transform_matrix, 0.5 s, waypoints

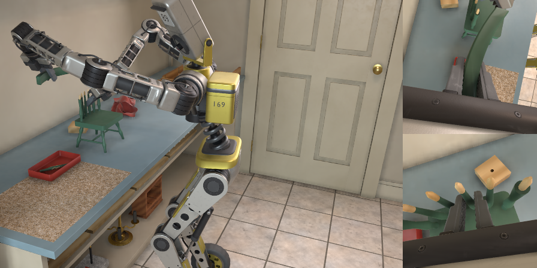R 527 -58 181, 70 -15 -70, -22 -98 -1, 15. L 557 185 358, -7 -53 -85, -99 14 0, 18. Base. Camera -262 1565 798, 16 -90 -40, -98 -19 3
right matrix: 0.682 -0.219 0.698 0.527 -0.163 -0.976 -0.147 -0.058 0.713 -0.014 -0.701 0.181; gripper: 0.015
left matrix: -0.116 -0.991 -0.073 0.557 -0.840 0.137 -0.526 0.185 0.531 0.000 -0.848 0.358; gripper: 0.018
base: 0.000 0.000 0.000

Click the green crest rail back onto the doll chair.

right matrix: 0.682 -0.219 0.698 0.510 -0.164 -0.976 -0.146 -0.055 0.713 -0.015 -0.701 0.198
left matrix: -0.115 -0.991 -0.072 0.555 -0.839 0.136 -0.527 0.176 0.531 0.000 -0.847 0.356; gripper: 0.000
